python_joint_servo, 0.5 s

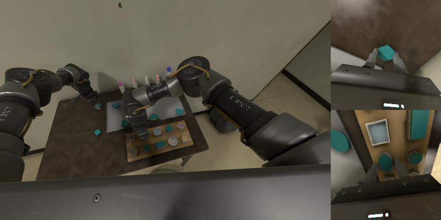R joints 82 -18 -114 82 -67 -5 87, 390 101 52, 0 0 -100, -97 -24 0, 47. L joints 80 27 -128 41 -53 24 54, 629 439 20, 0 1 -100, 88 48 1, 42. Torso joints 754. Base. Camera 121 -4 688, 56 -3 -83, -5 -100 0
right.servo_j([1.432, -0.321, -1.993, 1.434, -1.174, -0.080, 1.525])
right.gripper.move(0.047)
left.servo_j([1.405, 0.472, -2.228, 0.711, -0.932, 0.411, 0.936])
left.gripper.move(0.042)
torso.move(0.754)
base.move(0.000, 0.000, 0.000)

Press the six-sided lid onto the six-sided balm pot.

right.servo_j([1.485, -0.295, -1.945, 1.472, -1.212, -0.048, 1.550])
right.gripper.move(0.070)
left.servo_j([1.488, 0.592, -2.140, 1.038, -0.992, 0.228, 1.025])
left.gripper.move(0.034)
